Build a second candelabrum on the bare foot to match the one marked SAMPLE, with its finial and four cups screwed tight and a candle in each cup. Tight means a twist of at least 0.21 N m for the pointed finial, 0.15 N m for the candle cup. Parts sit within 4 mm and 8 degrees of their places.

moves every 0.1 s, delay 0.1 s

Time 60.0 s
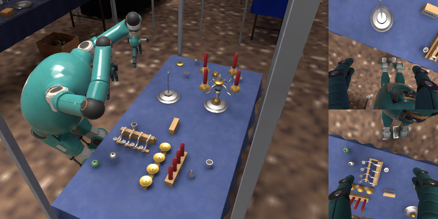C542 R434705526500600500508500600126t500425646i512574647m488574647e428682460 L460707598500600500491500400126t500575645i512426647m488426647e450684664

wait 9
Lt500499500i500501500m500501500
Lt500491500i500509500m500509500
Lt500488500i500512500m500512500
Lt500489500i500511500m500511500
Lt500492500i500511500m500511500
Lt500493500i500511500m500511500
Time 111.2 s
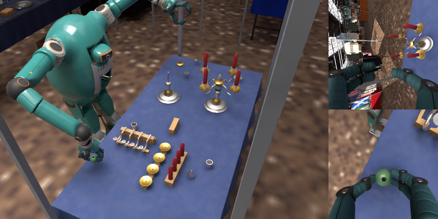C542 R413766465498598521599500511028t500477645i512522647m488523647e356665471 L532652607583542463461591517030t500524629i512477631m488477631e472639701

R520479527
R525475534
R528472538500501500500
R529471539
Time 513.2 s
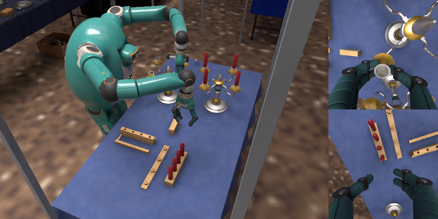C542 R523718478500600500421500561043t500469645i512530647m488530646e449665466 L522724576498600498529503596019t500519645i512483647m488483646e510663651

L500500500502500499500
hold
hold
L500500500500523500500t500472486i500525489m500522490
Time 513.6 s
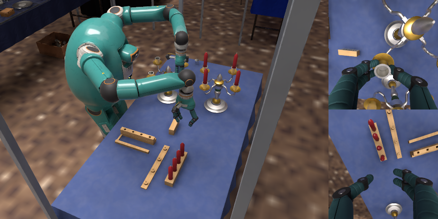C542 R523718478500600500421500561043t500469645i512530647m488530646e449665466 L522724576499600500529501596019t500519645i512483647m488483646e509663650

L500500500500546500500t500471485i500526488m500523489
L500500500500554499500
L501500500500556499500t500470484
L501500500500556500500
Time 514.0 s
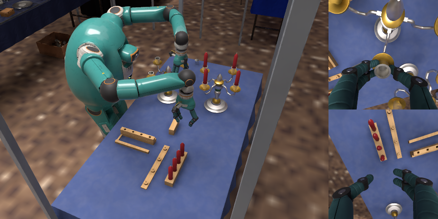C542 R523718478500600500421500561043t500469645i512530647m488530646e449665466 L522724576499600500581501559019t500519645i512483646m488483646e510664649

L500500500500555500500
L500500500499555500500
L500500499499556500500
L499500499499556499500
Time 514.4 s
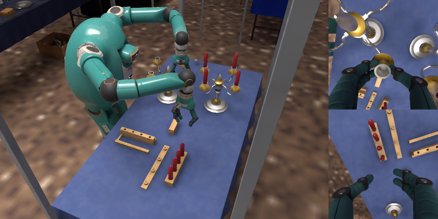C542 R523718478500600500421500561043t500469645i512530647m488530646e449665466 L522724575499600500598501481019t500519645i512483646m488483646e510665649

L499499500499556499500
L499500500500555500500
L499500499500555500500
L499499500499555500500
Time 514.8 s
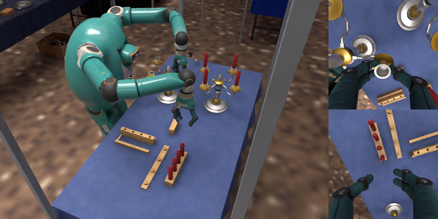C542 R523718478500600500421500561043t500469645i512530647m488530646e449665466 L522724575499600500551501414019t500519645i512483646m488483646e510666649

L499499500499556500500
L499499500499556499500
L499499499499556499500
L499500500499555500500
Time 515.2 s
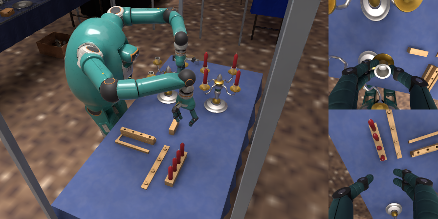C542 R523718478500600500421500561043t500469645i512530647m488530646e449665466 L521724575500600500471500404019t500519645i512483646m488483646e510667649

L499500500499556500500
L500500500500555500500
L500500500500555500500
L500500500500556500500
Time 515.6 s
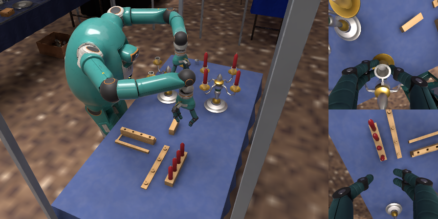C542 R523718478500600500421500561043t500469645i512530647m488530646e449665466 L521724575500600500410500457019t500519645i512483646m488483646e510667649

L500500500499556501500
L500500500500555501500
L500500500500556500500
L500499501500555500500
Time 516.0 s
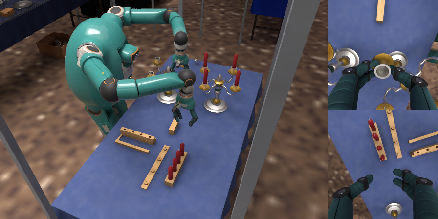C542 R523718478500600500421500561043t500469645i512530647m488530646e449665466 L521724576499600500407500538019t500519645i512483646m488483646e510668649

L500499501500551500500
L500500500500532500500
L500499500500512500500
hold
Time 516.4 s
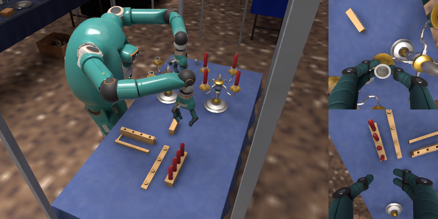C542 R523718478500600500421500561043t500469645i512530647m488530646e449665466 L521724576500600499445500583019t500519645i512483646m488483646e510668650

hold
L499500500t500477489i500520492m500518492
Lt500492497i500507498m500506498
Lt500501500i500499500m500499500
Lt500502500i500498500m500498500
Lt500503500i500497500m500497500
L500500500t500504500i500496500m500497500
Lt500506500i500492500m500494500
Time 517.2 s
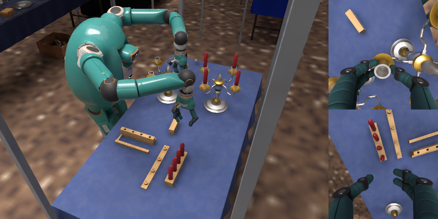C542 R523718478500600500421500561043t500469645i512530647m488530646e449665466 L521724576500600500445500583025t500522645i512480647m488480646e510668650

Li500494499m500494500
hold
Li500499500
L500500500500497500500
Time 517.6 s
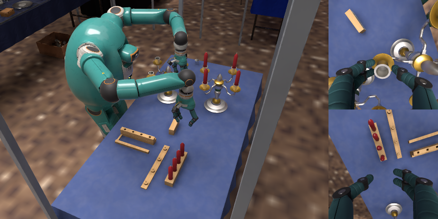C542 R523718478500600500421500561043t500469645i512530647m488530646e449665466 L521724576500600500445500583036t500527645i512474646m488474646e510668650

L500500500500478500500
L500500500500457501500
L500500499500447501500
L500500499501445500500
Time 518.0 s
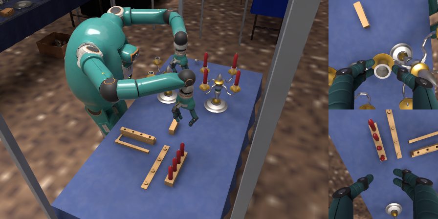C542 R523718478500600500421500561043t500469645i512530647m488530646e449665466 L521724576499600500421500561037t500528645i512473647m488473646e510668650

L500500499501446500500
L500500500500445500500
L500500500500445500500
L500500500500445500500
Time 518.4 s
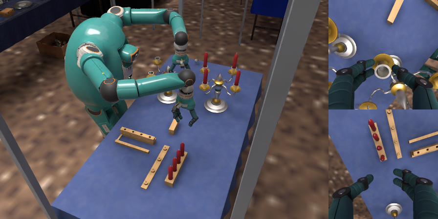C542 R523718478500600500421500561043t500469645i512530647m488530646e449665466 L521724575499600500401499484037t500528645i512473647m488473646e510668649

L500500499500445500500
L500500499501445500500
L501500500501445500500
L501500500500445500500
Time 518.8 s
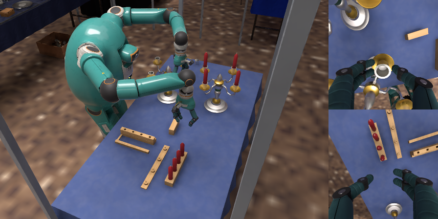C542 R523718478500600500421500561043t500469645i512530647m488530646e449665466 L521724575499600500444499417037t500528645i512473647m488473646e510667649

L501500500500445500500
L500500500500446500500
L500500500500445500500
L501500500501445500500e500494499
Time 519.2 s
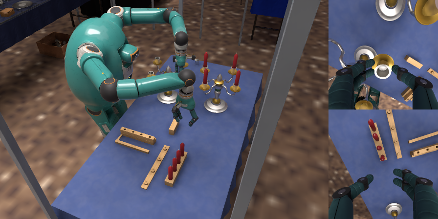C542 R523718478500600500421500561043t500469645i512530647m488530646e449665466 L521724575500600500523500403037t500528645i512473647m488473646e510667649

L501500500501445500500
L500499500500445500500
L500499500500446500500
L500500501500446501500
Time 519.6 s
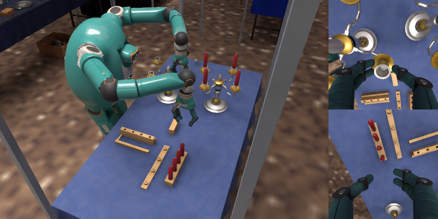C542 R523718478500600500421500561043t500469645i512530647m488530646e449665466 L522724575500600500587500451037t500528645i512473647m488473646e510665649

L500500501500445501500
L500500501501445500500
L500500501501445500500
L500500501500446500500
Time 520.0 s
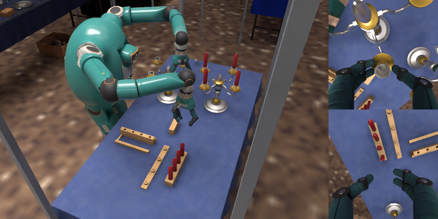C542 R523718478500600500421500561043t500469645i512530647m488530646e449665466 L522724575499600500595501530037t500528645i512473647m488473646e510664649

L500500501500445500500
L499500500500449500500t500497500i500504500m500503500
L499500500500468500500t500496500i500505500m500504500
Lt500496500i500505500
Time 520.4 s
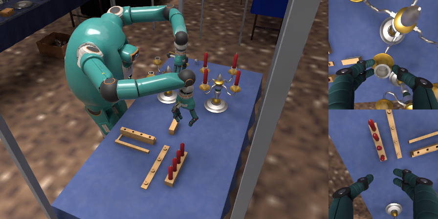C542 R523718478500600500421500561043t500469645i512530647m488530646e449665466 L522724576499600500545500589036t500527645i512474647m488473646e510662649

Lt500496501i500505500m500504501
Lt500496501i500505500m500504501
L500500500500501500500t500496500i500505500m500504500
Lt500494500i500505500m500506500
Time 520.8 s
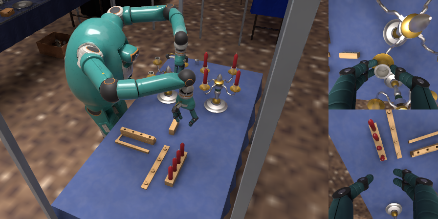C542 R523718478500600500421500561043t500469645i512530647m488530646e449665466 L522724576499600500536500593026t500522646i512480647m488478647e510662650

L500500500500501500500t500499500i500500499m500506500
L501500500500505500500t500494498i500505498m500504499
L501500500500524500500t500481492i500515495m500513495
L501500500500543500500t500475488i500519493m500518492
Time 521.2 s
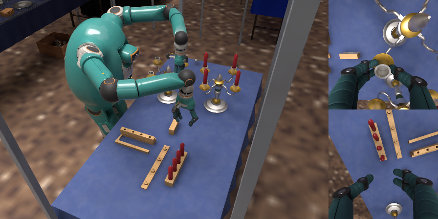C542 R523718478500600500421500561043t500469645i512530647m488530646e449665466 L522724576499600500540501592023t500521646i512481647m488481648e510662650

L501500500500552500500
L501499499500554500500t500475488i500520492m500519492
L500499499500555500500t500473487i500523491m500522491
L500499499499555500500t500470484i500525489m500524489
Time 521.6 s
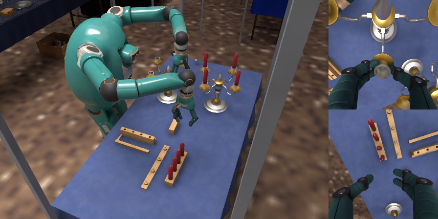C542 R523718478500600500421500561043t500469645i512530647m488530646e449665466 L522724576499600500590501544019t500519645i512482646m488482647e510664649

L500499499499555500500t500469483i500526489m500525489
L499499499499555499500
L499499499500554499500
L499499499500555500500
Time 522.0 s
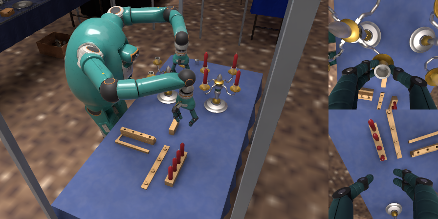C542 R523718478500600500421500561043t500469645i512530647m488530646e449665466 L522724575499600500593500464019t500519645i512483646m488482647e510665649

L499499499500555500500
L499499499499555500500
L499499500499554500500
L499499500499554500500
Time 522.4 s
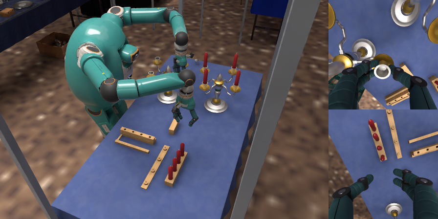C542 R523718478500600500421500561043t500469645i512530647m488530646e449665466 L522724575499600500537500407019t500518645i512483646m488482647e510666649

L499499500500555500500
L499499501500554500500
L499499501499554500500
L499499501499555500500
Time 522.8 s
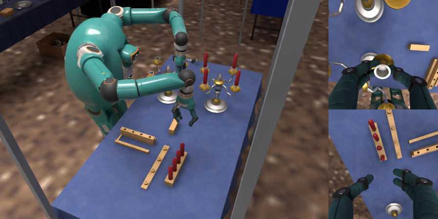C542 R523718478500600500421500561043t500469645i512530647m488530646e449665466 L521724575499600500458500409019t500519645i512483646m488482646e510667648

L500499501499554500500
L500499501499554500500
L500499501500554500500
L500499501500555500500
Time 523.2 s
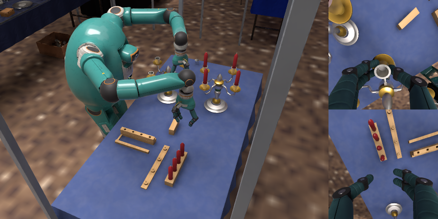C542 R523718478500600500421500561043t500469645i512530647m488530646e449665466 L521724575500600499405500468019t500519645i512483646m488482646e510667649

L500499501500554500500
L500499502500554500500
L501499501500555501500
L501499501500551501500
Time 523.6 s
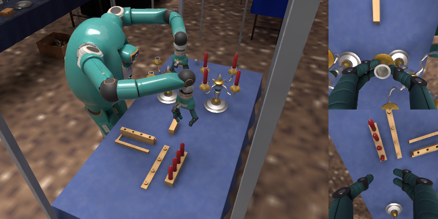C542 R523718478500600500421500561043t500469645i512530647m488530646e449665466 L521724576500600500412500548019t500519645i512483646m488482646e510668649

L501499501500532500500
L501499500500511500500
hold
hold
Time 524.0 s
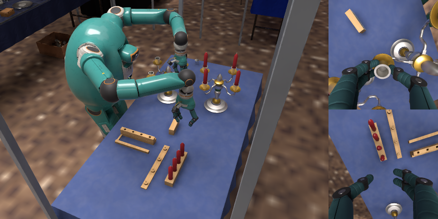C542 R523718478500600500421500561043t500469645i512530647m488530646e449665466 L521724576499600500445500583019t500519645i512483646m488482646e510668650

Lt500476488i500519492m500519492
Lt500491497i500507498m500507498
Lt500501500i500499500m500499500
Lt500502500i500498500m500498500
Lt500502500i500497500m500497500
Lt500503500i500496500m500496500
Lt500507500i500492500m500493500
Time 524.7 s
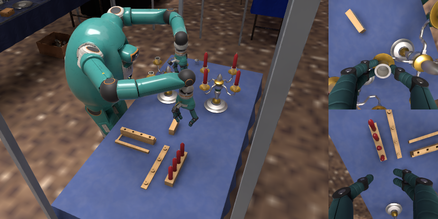C542 R523718478500600500421500561043t500469645i512530647m488530646e449665466 L521724576499600500445500583025t500522646i512481647m488480647e510668649

hold
Lt500503500i500496500m500496500
hold
L499500500500496500500
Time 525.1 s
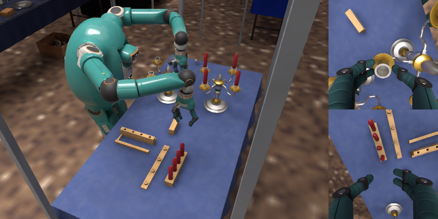C542 R523718478500600500421500561043t500469645i512530647m488530646e449665466 L521724576499600500444500583038t500528646i512474647m488474647e510668649

L499500500500478500500
L500500500500458500500
L500500500500448500500
L500500500500446500500
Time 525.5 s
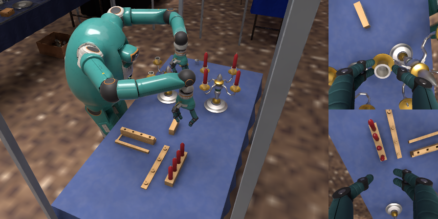C542 R523718478500600500421500561043t500469645i512530647m488530646e449665466 L521724576499600500421500561037t500528646i512474647m488473647e510668649

L500500499500446500500
L500500499501447500500
L499500499501446501500
L500500499500446500500
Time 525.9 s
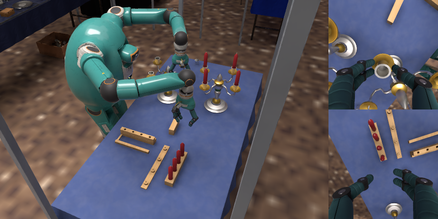C542 R523718478500600500421500561043t500469645i512530647m488530646e449665466 L521724575500600499400500495037t500528646i512474647m488473647e510668649

L501500499500446500500
L501500500500447500500
L500500500500447500500
L500499500501447500500
